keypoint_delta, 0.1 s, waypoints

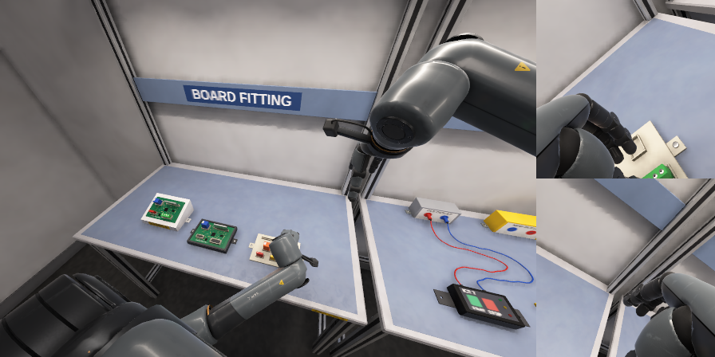R 204 266 321, 0 100 0, 43 0 90, 96, tips 17 -13 122, 29 106 123, 6 107 125, -18 107 121. L 87 657 357, -1 100 0, -26 0 -97, 24, tips 16 -26 124, 25 -67 125, 6 -67 125, -13 -40 66. Base. Camera 746, 0 63 77, 100 0 0

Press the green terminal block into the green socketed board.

R500501500 L501511499503500505501500496t500500500i500500500m500500501r500500500 B500500500
